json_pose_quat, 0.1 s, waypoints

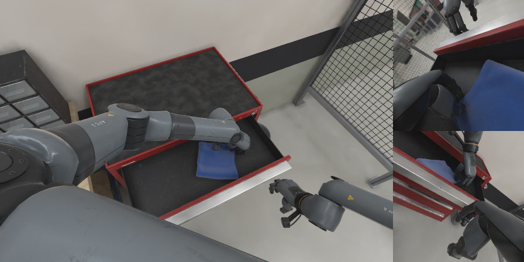R 392 -192 902, -6 -6 -100, 86 50 -8, 52, tips 16 13 123, 27 81 124, 6 81 125, -16 81 121. L 549 5 874, 11 14 -98, -13 98 13, 12, tips 17 -32 123, 25 -61 124, 6 -61 124, -14 -62 121. Camera 114 23 1663, 50 18 -84, 34 -94 0
{"right": {"position": [0.392, -0.192, 0.902], "rotation": [0.012, -0.496, -0.867, 0.040], "gripper": 0.052, "thumb": [0.016, 0.013, 0.123], "index": [0.027, 0.081, 0.124], "middle": [0.006, 0.081, 0.125], "ring": [-0.016, 0.081, 0.121]}, "left": {"position": [0.549, 0.005, 0.874], "rotation": [0.059, -0.062, 0.994, 0.068], "gripper": 0.012, "thumb": [0.017, -0.032, 0.123], "index": [0.025, -0.061, 0.124], "middle": [0.006, -0.061, 0.124], "ring": [-0.014, -0.062, 0.121]}}

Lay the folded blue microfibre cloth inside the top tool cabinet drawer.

{"right": {"position": [0.393, -0.193, 0.902], "rotation": [0.012, -0.500, -0.865, 0.041], "thumb": [0.017, 0.013, 0.123]}, "left": {"position": [0.548, 0.009, 0.872], "rotation": [0.058, -0.062, 0.994, 0.069], "gripper": 0.006, "thumb": [0.017, -0.035, 0.123], "index": [0.025, -0.058, 0.124], "middle": [0.006, -0.057, 0.124], "ring": [-0.014, -0.058, 0.121]}}
